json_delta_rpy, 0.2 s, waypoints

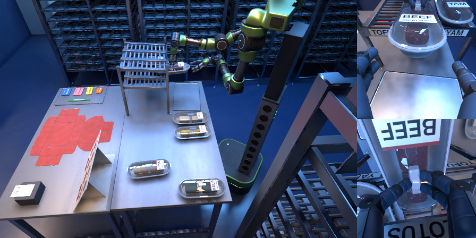R 716 96 360, 4 15 -99, -60 79 10, 10, tips 0 -15 144, 12 11 145, -12 12 145. L 574 -10 320, 73 58 -36, 59 -80 -9, 116, tips 0 67 146, 12 -66 147, -12 -66 147. Base. Camera -212 1449 1289, 39 -61 -69, -84 -54 0

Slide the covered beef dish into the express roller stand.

{"right": {"position": {"x": 0.2, "y": 0.6, "z": -0.1}, "rotation": {"roll": -1.6, "pitch": -1.4, "yaw": -0.3}, "grip": 0.00, "thumb": {"thumb_x": 0.0, "thumb_y": 27.1, "thumb_z": -13.6}, "index": {"index_x": 0.0, "index_y": -25.9, "index_z": -15.0}, "middle": {"middle_x": 0.0, "middle_y": -22.0, "middle_z": -11.2}}, "left": {"position": {"x": 39.3, "y": 31.1, "z": -1.5}, "rotation": {"roll": 0.1, "pitch": 0.1, "yaw": 0.0}, "thumb": {"thumb_x": 0.0, "thumb_y": 0.3, "thumb_z": -0.1}, "index": {"index_x": 0.0, "index_y": -0.1, "index_z": -0.1}, "middle": {"middle_x": 0.0, "middle_y": -0.1, "middle_z": -0.1}}, "base": {"forward": 0.1, "left": -0.8, "turn_left": 0.0}}
